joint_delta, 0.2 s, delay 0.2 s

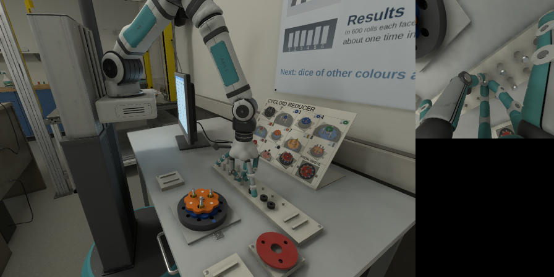R joints 39 45 110 0 24 -49, 434 -305 51, 0 0 -100, 98 18 0, 10, tips 0 -12 147, 113 -37 129, 8 11 147, -7 10 148, -113 -37 129. Torso joints 671. Base. Camera 162 -835 436, 25 90 -37, 96 -28 -3

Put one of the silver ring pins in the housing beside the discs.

R502470512500518498490t500521486i494502505m489485488r512483486l506502505 B500500500
